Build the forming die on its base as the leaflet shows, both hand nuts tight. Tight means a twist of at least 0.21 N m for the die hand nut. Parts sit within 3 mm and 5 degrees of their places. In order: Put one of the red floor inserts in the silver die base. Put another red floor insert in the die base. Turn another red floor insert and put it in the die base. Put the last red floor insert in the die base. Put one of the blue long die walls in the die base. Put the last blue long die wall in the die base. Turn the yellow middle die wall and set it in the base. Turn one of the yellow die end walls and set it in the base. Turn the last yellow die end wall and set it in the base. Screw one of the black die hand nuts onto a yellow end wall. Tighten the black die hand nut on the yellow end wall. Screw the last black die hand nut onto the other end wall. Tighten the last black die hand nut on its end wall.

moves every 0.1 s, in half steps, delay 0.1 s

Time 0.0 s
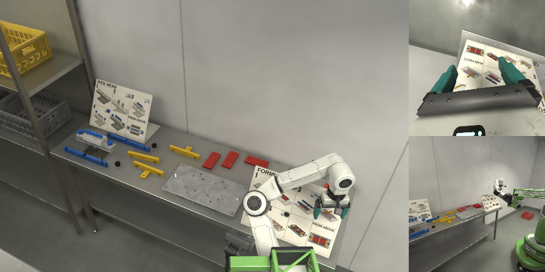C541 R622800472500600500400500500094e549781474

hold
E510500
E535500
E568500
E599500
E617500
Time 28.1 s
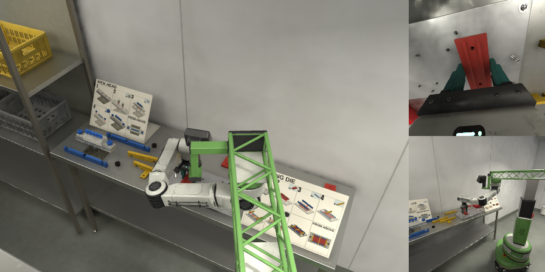C541 R478859577500600500411500546055e450795500

R500504500
R500504500
hold
hold
hold
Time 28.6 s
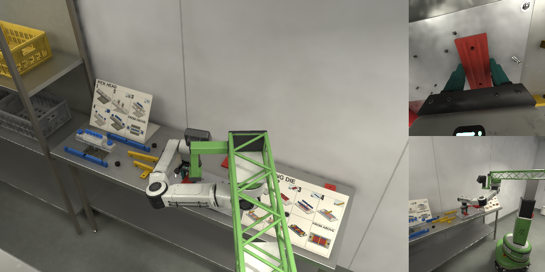C541 R478860577500600500411500546055e450796500

hold
R499500498
R499504498
R500506500
R500508500
R502506499
R502504499
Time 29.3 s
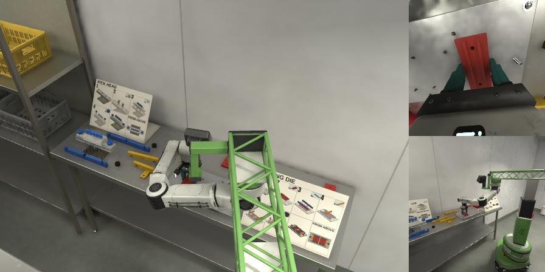C541 R478862577500600500411500546055e450797500

R500504500
R500504500500500500500
hold
hold
R500506500500500500514
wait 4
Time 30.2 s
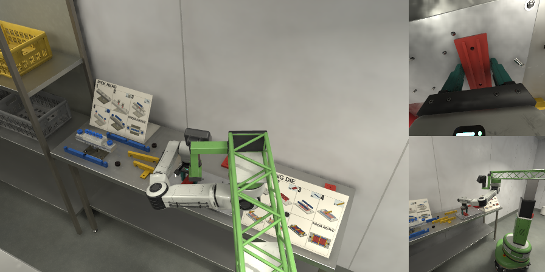C541 R478863577500600499411500546066e451798500

hold
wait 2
R500488500
R500476500
R500462500e494476502
R505454503e493470504
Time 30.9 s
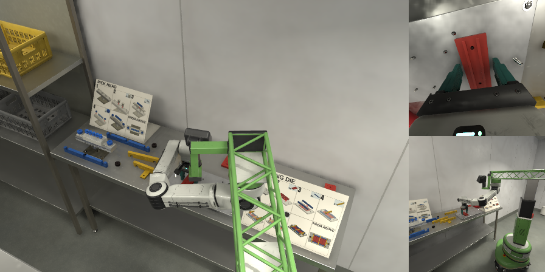C541 R478860577500600499411500546069e450795500

R518448514502500499500
R534452526
R552472540
R565492549
R572502555
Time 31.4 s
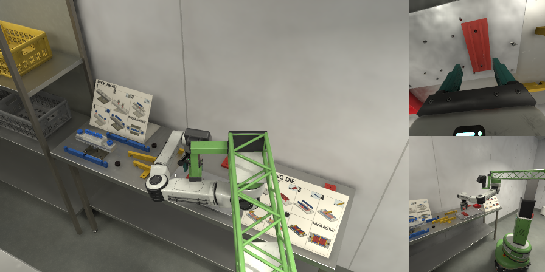C541 R484850582500600500411500546069e451791507

R571500558e531496577
R571500556
R571502556
R571502556
R571502556
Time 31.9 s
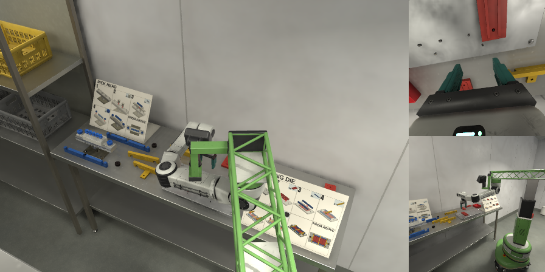C541 R503850597500600500411500546069e460791527

R572502555
R572502555e553494567
R571502556
R571502556
R567508551
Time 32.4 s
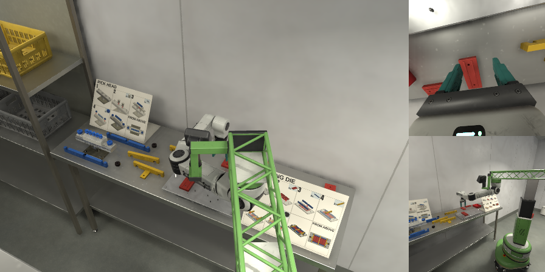C541 R522851612500600500411500546069e474791545

R557518545
R537532530
R520540513
R505538503
R500528500e502508499
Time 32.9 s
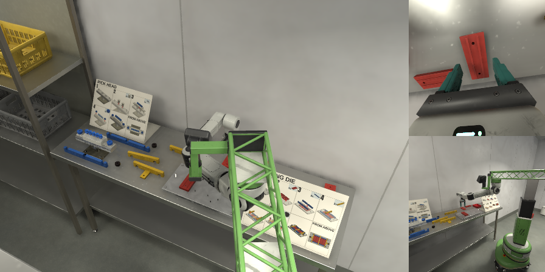C541 R535857621500600500411500546069e486794555

R500514500
hold
hold
hold
R500504500
R500508500
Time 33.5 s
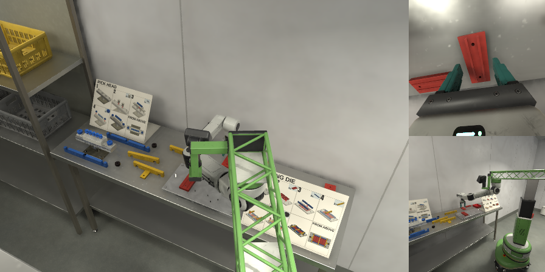C541 R535861622500600500411500546069e486795555

R500512500
R500514500
R500516500
R500516500
R500512500
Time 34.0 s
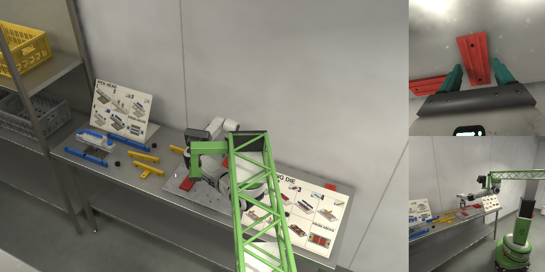C541 R535864622500600500411500546069e487797555

R500508500
hold
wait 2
R502500499500500500460
R502500499500500500460
R500500500500500500460
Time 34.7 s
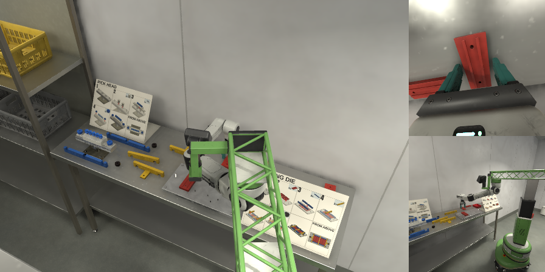C541 R535866622500600500411500546069e487798555

hold
R499498498500500500460
R499498498500500500490
R500498500500500500490
R500498500500500500490
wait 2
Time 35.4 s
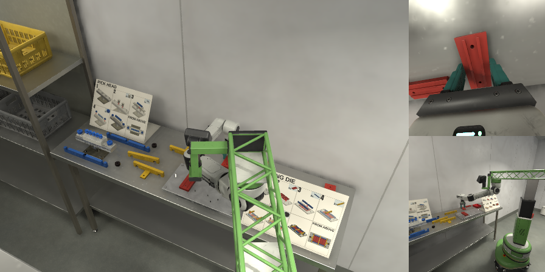C541 R535866622500600500411500546055e487798555

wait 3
R500488500
R499474498
R499456498
R497444495
R488434485e478468493
R478434471e464466482
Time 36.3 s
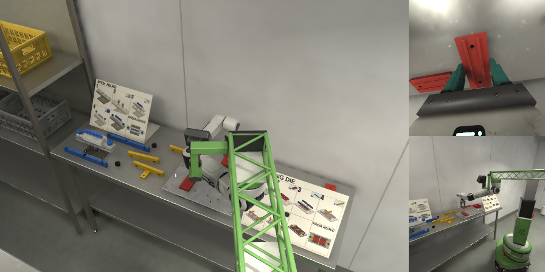C541 R534859621500600500411500546055e486795555

R461450452e447476462
R446474436e436494445
R436490428e433500435
R437496426498500499500e436504428
R437498426e441504427
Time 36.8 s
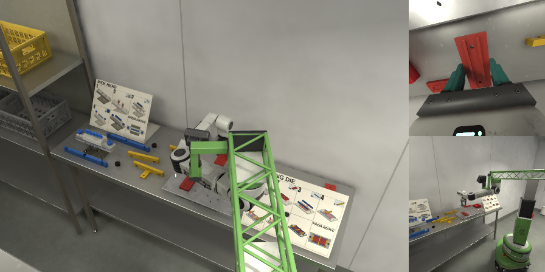C541 R523849608500600501411500546055e472791543

R437498426e444504422
R437498426e447502417
R436498424e453502415
R437498426e459502416
R437498428e463500413
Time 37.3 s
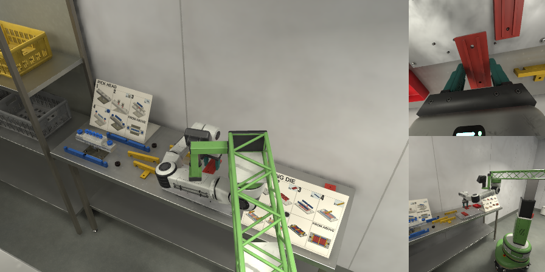C541 R506848589501600500411501546055e457792522

R440500431e469498415
R446504438e475498420
R464522458
R479536476
R492538492
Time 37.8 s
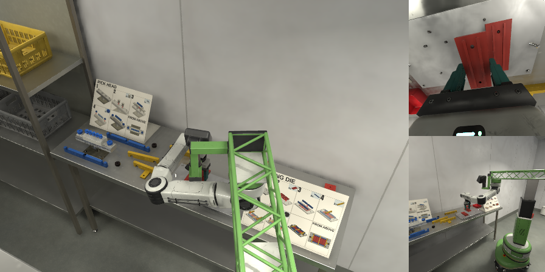C541 R492851572501600500411501546055e450793502

R497528497
R499514498
hold
R500498500
hold
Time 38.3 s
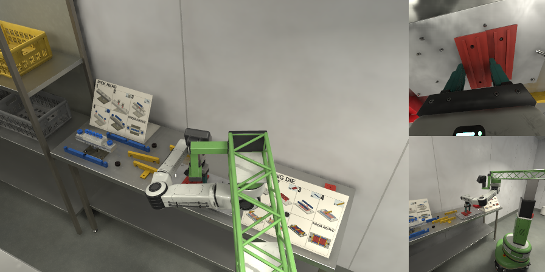C541 R491857571501600500411501546055e450796500

hold
R500500500
R500502500
R500504500
R500506500
R500506500501500502500
R499506498
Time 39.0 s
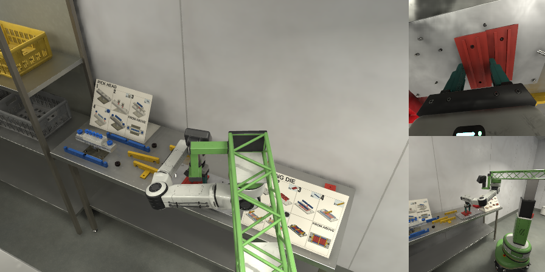C541 R491859571501600500411501546055e450797500

R499504498
R498504499
hold
R500500500
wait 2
R500502500500500500514
R500502500500500500505
hold
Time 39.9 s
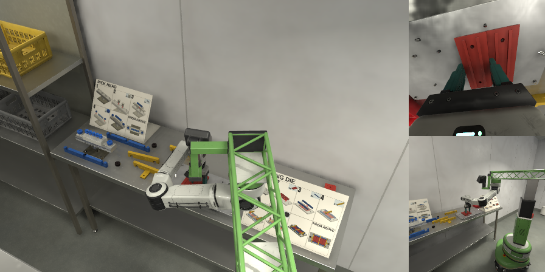C541 R491860571500600500411500546055e450798499

hold
hold
hold
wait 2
R500490500499500498500
R499480498
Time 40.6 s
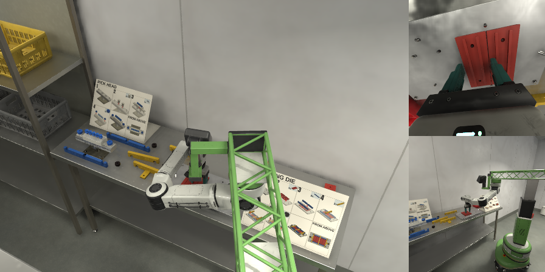C541 R491860571500600500411500546060e450798499

R499482498
hold
hold
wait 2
R503490505500500500527
R505478511
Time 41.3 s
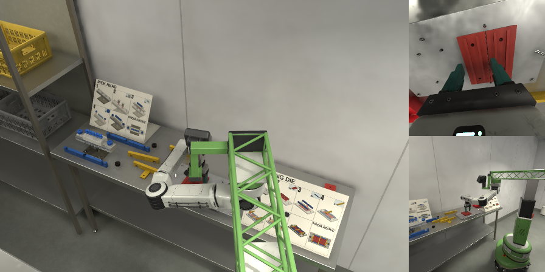C541 R491857571500600500411500546060e450796499

R508464514
R513458519500504500500e501474529
R529460525500512500500e504472540
R543470530500520500500e509476551
R551484530500528500500
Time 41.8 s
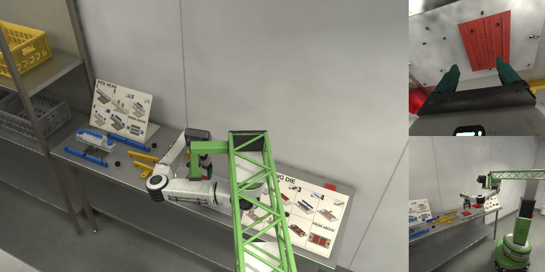C541 R497847577500600500415501553087e451790509

R553496527500532500500
R557502526500532500500
R557504526500534500500
R556504525500534500500
R556502525500534500500
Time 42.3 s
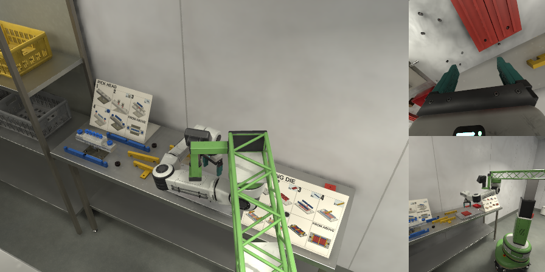C541 R510847584500600499433501574087e455790520

R559502526500532500500
R559504528499532498500
R557504528499534498500e529494548
R555502527502534499500
R557502526502532499500
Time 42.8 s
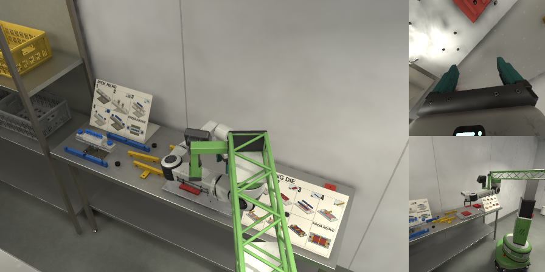C541 R526848591500600499461501592087e465789536

R559502528500532500500
R559502528500534500500
R557500526500534500500
R556502525500532500500
R558502524502532499500e542492541
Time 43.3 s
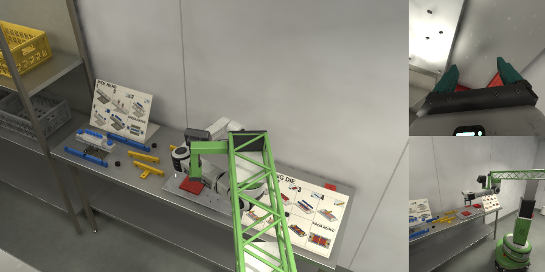C541 R540849598500600499487501599087e474789546

R556502525502534499500
R557502526500534500500
R557502526500534500500
R557502526502532499500
R557502526502532499500
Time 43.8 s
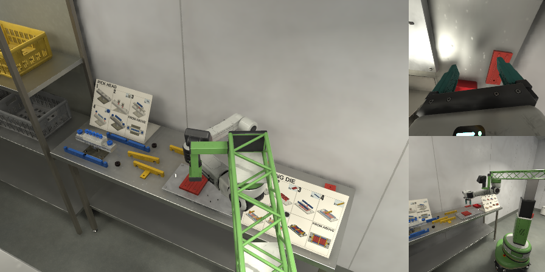C541 R555850605500600499518501598087e487788557

R557504526500532500500
R555510527500532500500
R548520527502528499500e550502524
R534534520502518499500e537510515
R519542516e525516508
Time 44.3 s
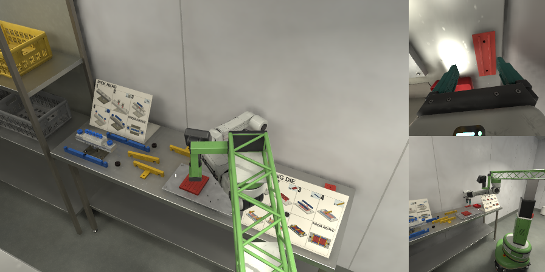C541 R569853612500600499544501590087e500789565

R506538509500502500500
R503528505
R501514502
hold
R500500500
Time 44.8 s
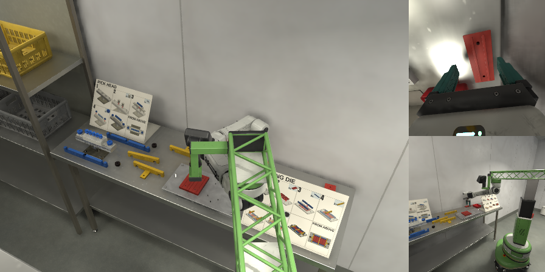C541 R570861614499600499546501589087e505792566

R500500500
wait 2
R500502500
R500508500
R500514500
R502516499
R502518499502498499500
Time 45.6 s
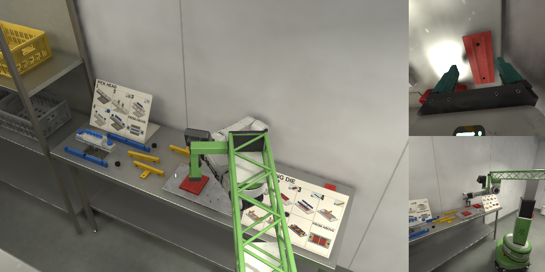C541 R570863614499600499546501589087e505793565

R501518498
R499514498
R498510501
hold
R500502500
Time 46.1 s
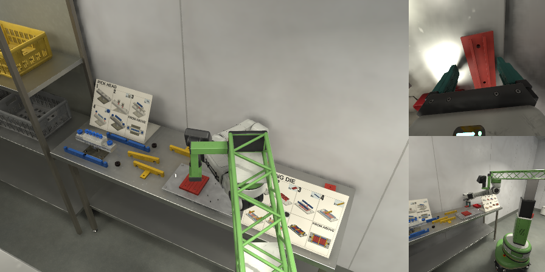C541 R570867614500600500545500589087e505796565

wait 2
R500498500500500500460
R500498500500500500460
R500498500500500500460
R500500500500500500460
R500500500500500500460
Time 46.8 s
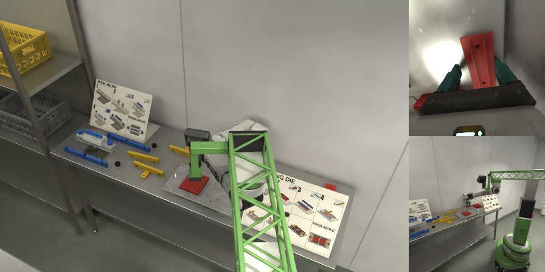C541 R570867614500600500545500589070e505796565

R499500498500500500460
R499500498500500500460
R500500500500500500490
R502500499500500500490
R502500499500500500490
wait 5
R499488496
R496476493
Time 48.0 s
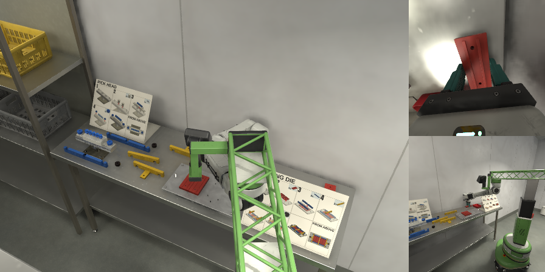C541 R570867614500600500545500589055e505796565

R494458491
R493446487e481470499
R489434480499496498500e474464496
R483430474499492498500e467464492
R472444466500482500500
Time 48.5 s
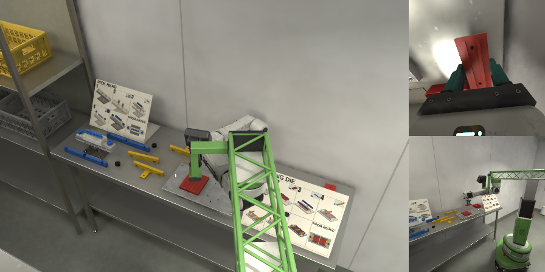C541 R569856611500600500544500590055e501791564

R466466457498472501500
R461486454498466501500
R462496456500464500500
R462498458500466500500
R464498458498466501500e457502470
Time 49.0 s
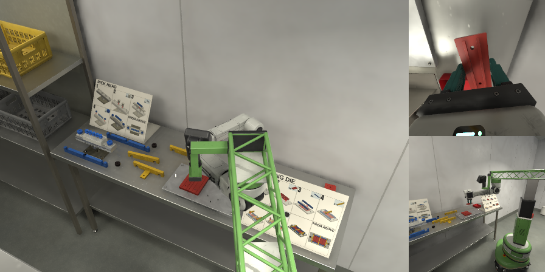C541 R560848600500600500520500598055e489788558

R463498460498466501500e459500469
R463498460500466500500e458504466
R462496458500466500500e460504465
R464498458500466500500
R464498458498464501500
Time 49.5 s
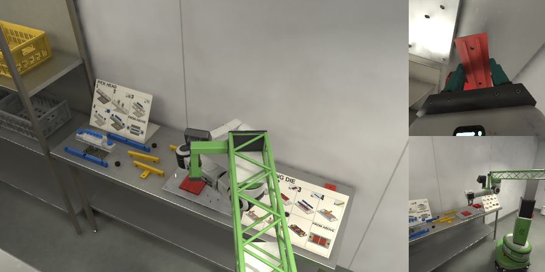C541 R550848589500600500489500599055e478789550

R462498456498464501500
R462496458500466500500
R462498458500466500500
R464498458500466500500
R462498458500466500500
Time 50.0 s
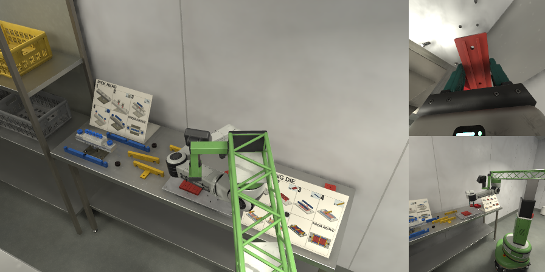C541 R540848578500600500458500591055e468792539

R463498460500466500500e469504452
R463500460498466501500e469500452
R462498458498466501500
R462498458500466500500
R464498458500466500500
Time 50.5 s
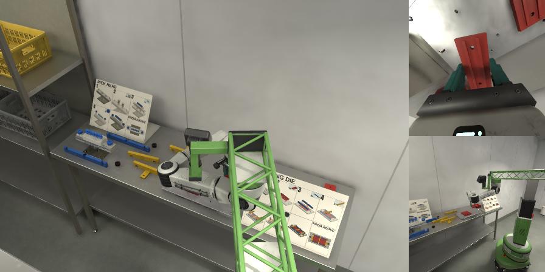C541 R530848567500600500432500573055e459793526

R465502460500466500500
R465504462500468500500
R469510467500470500500
R479526476498480501500
R491542488
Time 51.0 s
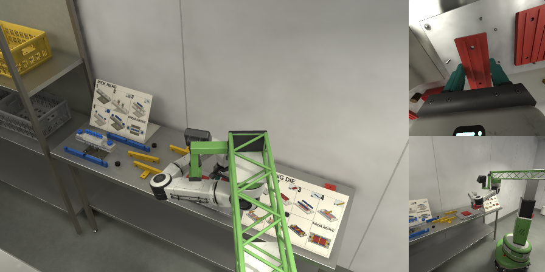C541 R521850557500600501413500550055e453797510

R497540497500498500500
R499530498
R500514500
hold
hold
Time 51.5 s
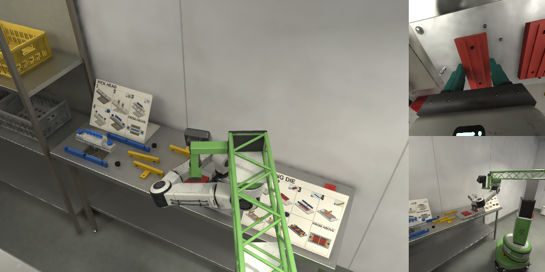C541 R520859556500600500411500546055e454802506

R500498500
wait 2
R500500500
R500502500
R500504500
R499506498
